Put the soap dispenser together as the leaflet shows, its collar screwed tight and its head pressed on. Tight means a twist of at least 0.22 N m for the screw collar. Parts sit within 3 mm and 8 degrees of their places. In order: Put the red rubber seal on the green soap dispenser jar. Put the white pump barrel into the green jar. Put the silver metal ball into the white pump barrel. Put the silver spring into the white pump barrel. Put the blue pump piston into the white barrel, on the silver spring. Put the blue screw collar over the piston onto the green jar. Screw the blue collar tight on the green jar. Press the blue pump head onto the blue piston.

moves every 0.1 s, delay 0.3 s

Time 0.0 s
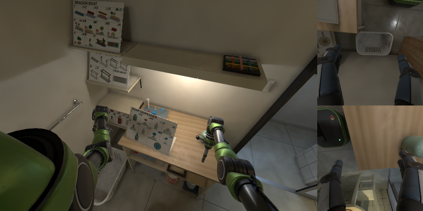C545 R584714355500600500535500594126t500425646i512574647m488574647e575629292 L403714378500600500465500406126t500575645i512426647m488426647e438642314

R500499498 L501499498
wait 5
L500498499
hold
hold
Rt500501500i500499500m500499500 L501499499501499500500t500499500i500501500m500501500
R495500499502501502500t500509500i500491500m500491500 L505504501502494502500t500491500i500509500m500509500
R490502500503502503500t500512500i500488500m500488500 L509508503504487503500t500488500i500512500m500512500
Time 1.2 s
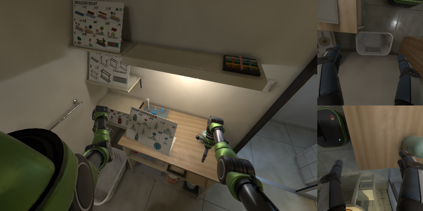C545 R584714355500600500535500594126t500425646i512574647m488574647e575628292 L403714378500600500465500407126t500575645i512426647m488426647e438641315

R485505500504503505500t500507500i500498500m500498500 L510511505506481504500t500489500i500511500m500511500
R484506500504504505500t500507501i500495501m500495501 L507511505507478504500t500489500i500511500m500511500
R483507501505504506500t500502500i500498500m500498500 L503510503509476504500t500489500i500511500m500511500
R482507502505504506500t500507501i500494501m500494501 L498509501509476504500t500489500i500511500m500511500
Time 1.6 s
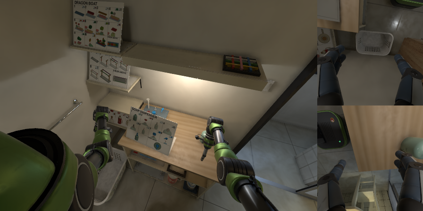C545 R581715356498600502537499593111t500436646i512564647m488564647e574630291 L404717380497600503475502403109t500564646i512438647m488438647e439642315

R482507502505505506500t500518502i500487502m500487502 L494507500510475504500t500489500i500511500m500511500
R481507503505505506500t500499499i500500499m500500499 L490505500511475503500t500489497i500511496m500511496
R481506503506505506500t500502500i500498500m500498500 L487503499511475502500t500489493i500511492m500511492
R481506502506505507500t500490498i500506498m500506498 L485500498511476502500t500488486i500513485m500513485
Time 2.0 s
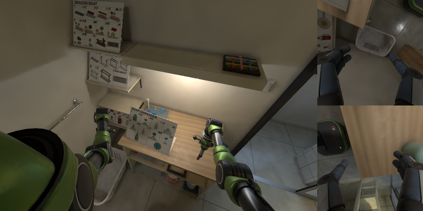C545 R576717357492599506540497591103t500441647i512561648m488561648e574632289 L404720381492599510496509401086t500552646i512449647m488449647e439642314

R481506501506505507500i500503499m500503499 L483498497511476501500t500488486i500512487m500512487
R482506502506505507500 L482498495511476501500t500489491i500511492m500511492
R482505502506505506500 L481496494511476501500t500489496i500510497m500510497
R482505502506505506500 L480495493512475501500t500498498i500501499m500501499
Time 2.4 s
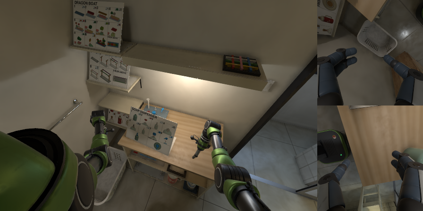C545 R569720359485598513546495588102t500440646i512560647m488560647e572635286 L400721381484597519525522406050t500535634i512468633m488468633e437645309

R482504502506505506500 L479493491512475500500t500492496i500506498m500506498
R482505501506505506500 L478492490512475500500t500498499i500502499m500502499
R483504501506505507500 L477491488512476499500t500491497i500507498m500507498
R483504501506505506500 L477490488512476499500t500499502i500502501m500502501
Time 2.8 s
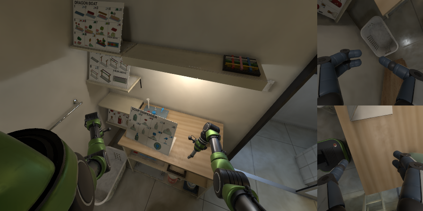C545 R564721360481596519551493586105t500438646i512561647m488561647e571637284 L394720380478594525546532417036t500527629i512474630m488474630e436647305

R484503500506505506500 L477488486512476499500t500497500i500503500m500503500
R483502500506505506500 L477487485512476499500t500502502i500499501m500499501
R483502499506505506500 L477486483512476498500i500499501m500499501
R483502499507505506500 L476484483512476498500
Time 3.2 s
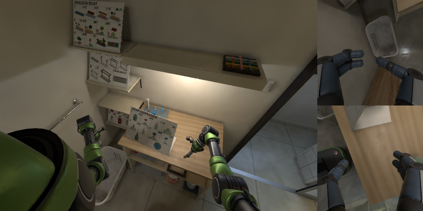C545 R558723361475593527557491582105t500438646i512561647m488561647e570641279 L385717377471591530568542440025t500521628i512479630m488479630e435651297

R484501498507506506500 L477482482512476498500
R485500498507506506500 L477480481512476498500
R486499497506506506500 L478478479513477498500
R486498497506505506500 L479477478513477497500
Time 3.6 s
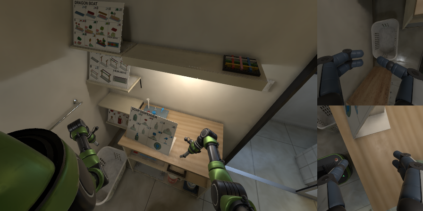C545 R552724362471589535562489578105t500438646i512561647m488561647e569645274 L378712372464587533581547465027t500523629i512478631m488478631e436654290

R486497497506505506500 L481476476514477497500
R487497495506505506500 L482475474514477497500
R488496495506505506500 L482474473514477497500
R489496494506504506500 L483472472514477496500
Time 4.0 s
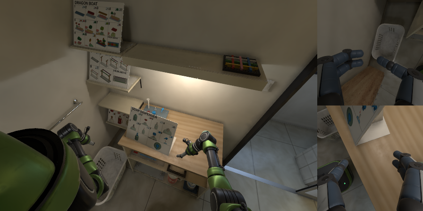C545 R548723361468585542567489573105t500438646i512561647m488561647e567649269 L371706366458584535588547493027t500523629i512478631m488478631e437656284

R489495494506504505500 L485470471514478496500
R489495494506504505500 L486468470515478496500
R489495494505504505500 L488467468515478496500
R491495495504504504500 L488465467516478496500
